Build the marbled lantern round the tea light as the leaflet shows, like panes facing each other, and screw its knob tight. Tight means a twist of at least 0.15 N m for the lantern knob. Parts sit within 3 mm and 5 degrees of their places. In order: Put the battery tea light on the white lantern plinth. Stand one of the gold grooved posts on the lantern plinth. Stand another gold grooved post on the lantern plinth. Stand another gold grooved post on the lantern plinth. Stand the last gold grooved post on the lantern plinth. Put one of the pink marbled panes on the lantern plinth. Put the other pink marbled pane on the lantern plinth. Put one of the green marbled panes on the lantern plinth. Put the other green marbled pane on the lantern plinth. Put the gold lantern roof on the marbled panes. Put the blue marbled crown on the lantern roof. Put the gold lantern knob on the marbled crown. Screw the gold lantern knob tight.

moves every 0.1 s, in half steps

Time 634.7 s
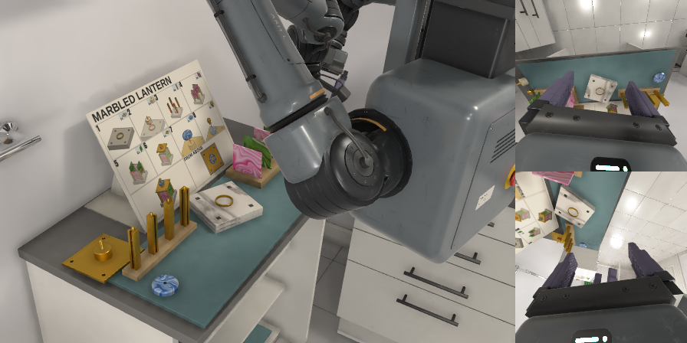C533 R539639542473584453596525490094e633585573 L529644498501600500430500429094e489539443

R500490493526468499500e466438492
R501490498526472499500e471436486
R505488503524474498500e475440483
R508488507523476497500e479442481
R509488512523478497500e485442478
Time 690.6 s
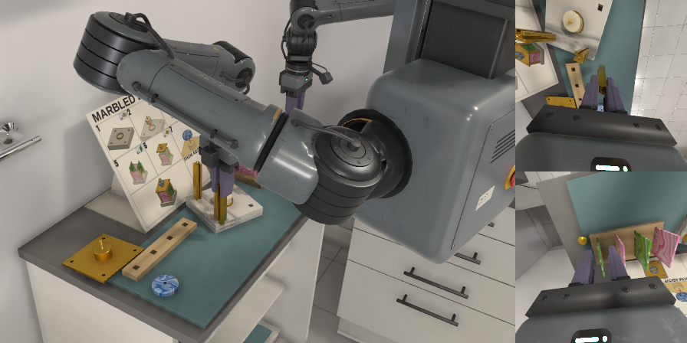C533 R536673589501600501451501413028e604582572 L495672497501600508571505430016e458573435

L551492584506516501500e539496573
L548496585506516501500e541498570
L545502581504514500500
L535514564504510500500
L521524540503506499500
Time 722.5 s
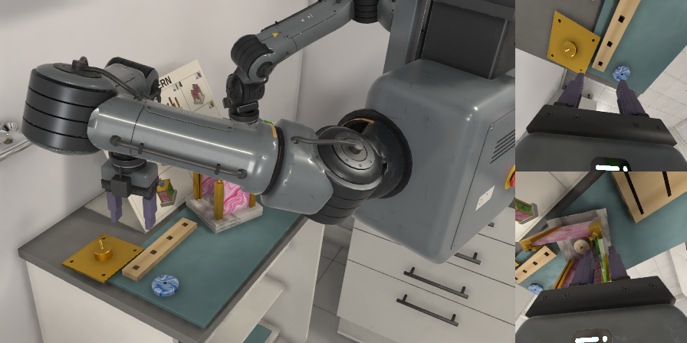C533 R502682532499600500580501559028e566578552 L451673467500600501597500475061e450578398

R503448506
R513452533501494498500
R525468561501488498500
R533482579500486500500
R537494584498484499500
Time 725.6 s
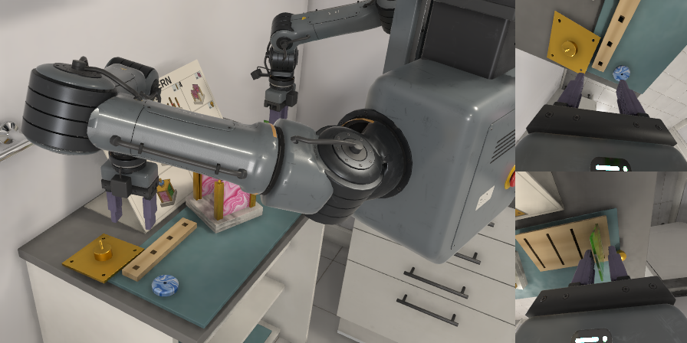C533 R526688598500600499549501587026e589589569 L451673467500600501597500475061e450578398

hold
hold
hold
hold
hold
R500472500
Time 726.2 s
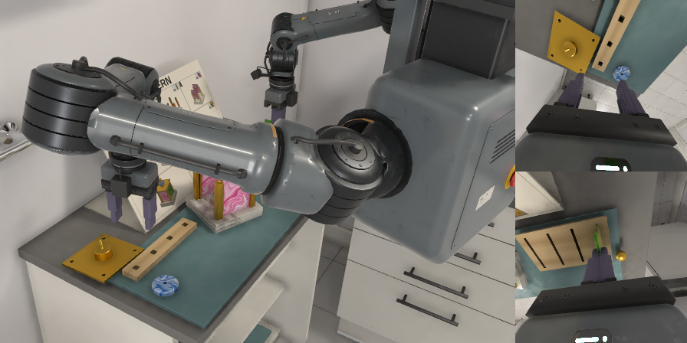C533 R527687597500600499549501587003e589589569 L451673467500600501597500475061e450578398

R499440497
R493414489500502500500
R487406474500504500500
R476412454500508500500
R463426435498510499500e484452479
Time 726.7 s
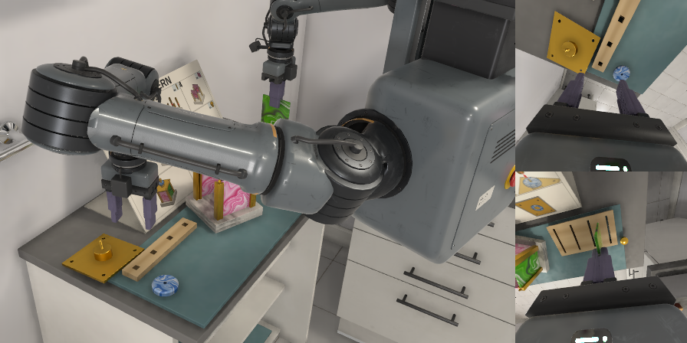C533 R522664590499600500553501585003e591578567 L451674467500600501597500475061e450578398

R455444421498510499500e472452472
R451458417500512500500e467456469
R451468412500514500500e464466470
R451474409500514500500e461476471
R449482404498514499500e456476463
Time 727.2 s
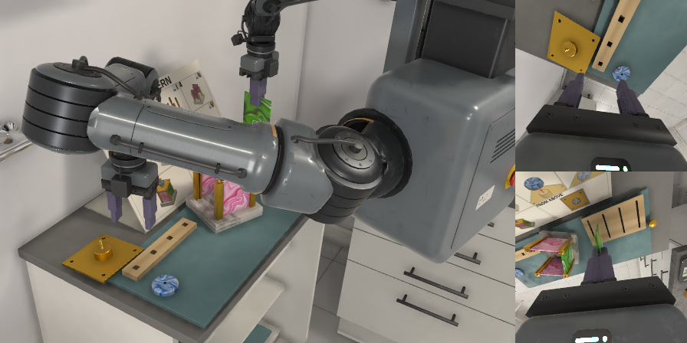C533 R509654565500600500563501577003e582567559 L451673467500600501597500475061e450578398

R448488401498514499500e453482461
R447492403500514500500e452494463
R448492406499516502500e450490458
R449492408499516502500e450486451
R449492408500514500500e448494450
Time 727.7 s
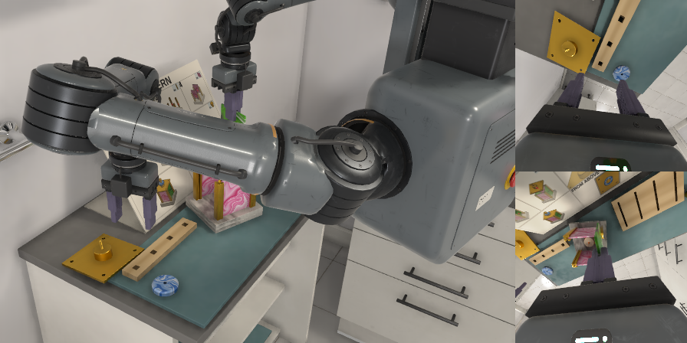C533 R494651539499600500574501567003e568563547 L451673467500600501597500475061e450578398

R445494406500514500500e445504448
R447498407500514500500
R457510422500510500500
R469520445499508502500
R484518475499504502500
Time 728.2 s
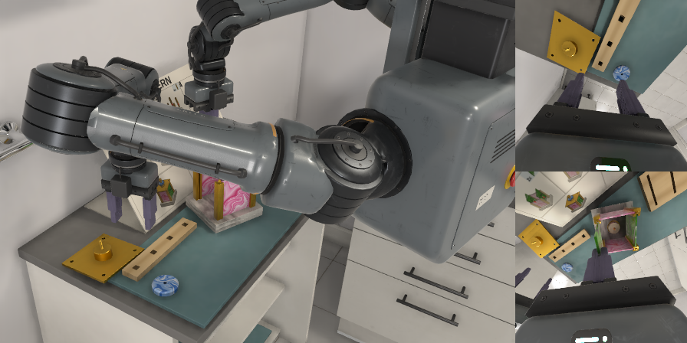C533 R483653518499600499580501559003e555566534 L451674467500600501597500475061e450578398

R496512495
hold
hold
hold
R502504501
R504508500
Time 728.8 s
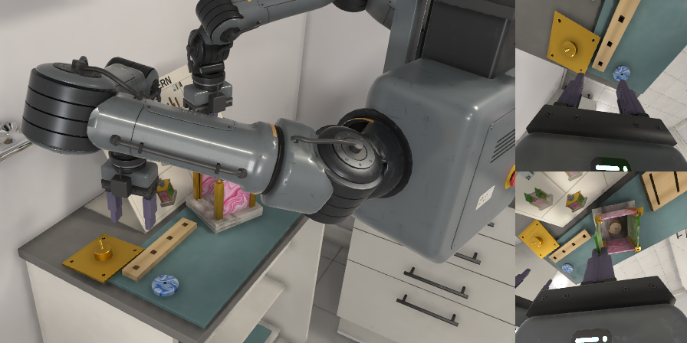C533 R483655518499600499580501559003e554567534 L451673467500600501597500475061e450578398

R504508500
R502504501
R500510500
R498516499
hold
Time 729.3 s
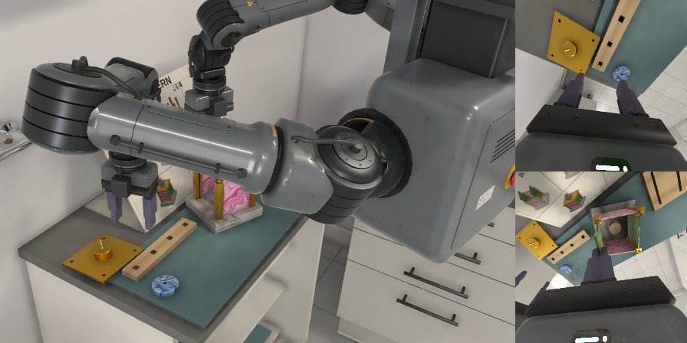C533 R483658518499600499580501559003e554569535 L451673467500600501597500475061e450578398

hold
R500500500
hold
R500500500
hold
R500512500
R501536498
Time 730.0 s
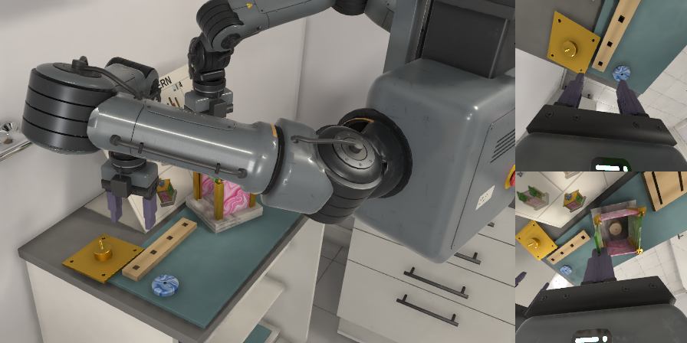C533 R483659518499600499580501559003e554570535 L451673467500600501597500475061e450578398

R503558499
R502572501
R500572500
R498562499
R497548501
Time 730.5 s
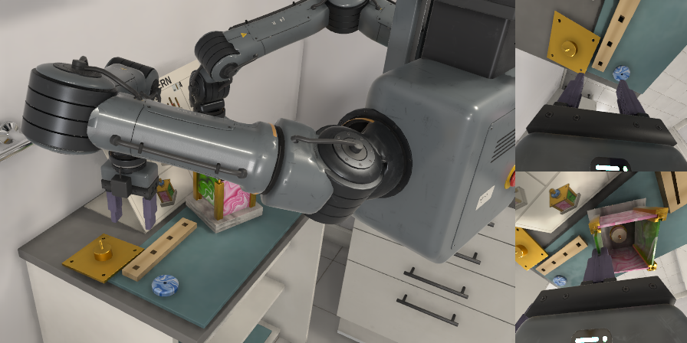C533 R483677518499600499580501559003e551581536 L451673467500600501597500475061e450578398

R500536500
R502520501
hold
R500506500
hold
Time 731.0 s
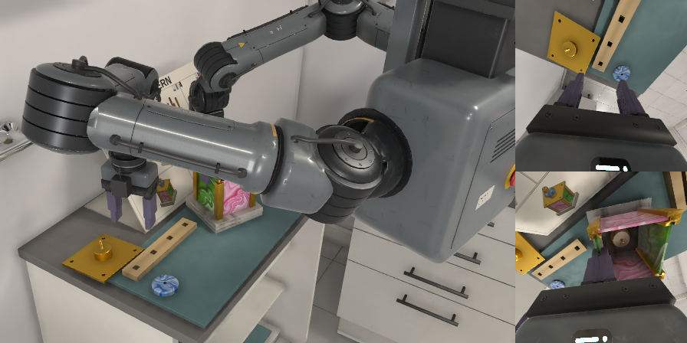C533 R483682518499600499580501559003e550583536 L451673467500600501597500475061e450578398

hold
R502506501500500500525
hold
hold
R500504500
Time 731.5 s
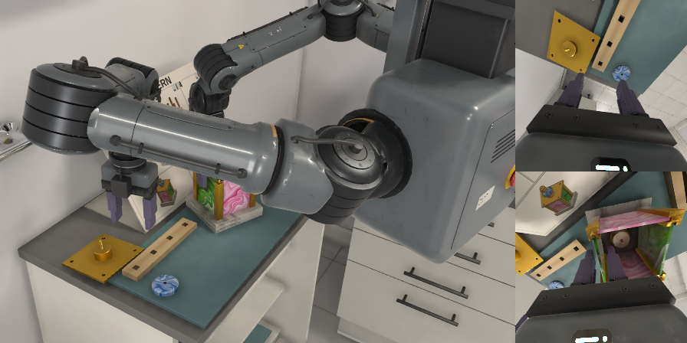C533 R483683518499600499580501560028e550584536 L451674467500600501597500475061e450578398

hold
hold
hold
hold
R499466502e503474495 L483512509498488499500
R502438508 L466528520498472496500
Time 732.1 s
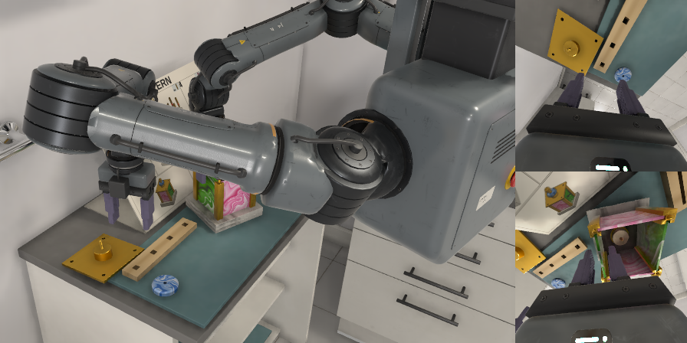C533 R483677519499600500580501560028e550582536 L449676468501600500598499482061e450579399

R523442536500492500500 L452542528496460495500
R549464563500484500516 L446550529494452494500
R563482583500482500500 L444554533494448494500e498530564
R565492588500480500500 L444550533494450494500
R563496587498480499500 L453540526495460497500
